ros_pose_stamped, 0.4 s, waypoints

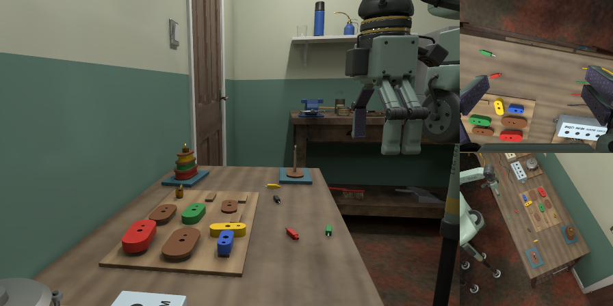R 483 187 1011, 0 0 -100, 0 100 0, 120. Base. Camera 705 660 1098, -2 -98 -20, -100 2 -1
pose: {position: {x: 0.4825, y: 0.1871, z: 1.0107}, orientation: {x: 0.000, y: -1.000, z: 0.001, w: 0.001}}
gripper: {position: 0.1199}
base: {forward: 0.0000, left: 0.0000, turn_left: 0.000}

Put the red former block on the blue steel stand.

pose: {position: {x: 0.4810, y: 0.1864, z: 1.0119}, orientation: {x: 0.000, y: -1.000, z: 0.000, w: 0.000}}
base: {forward: 0.0208, left: 0.0104, turn_left: 0.000}
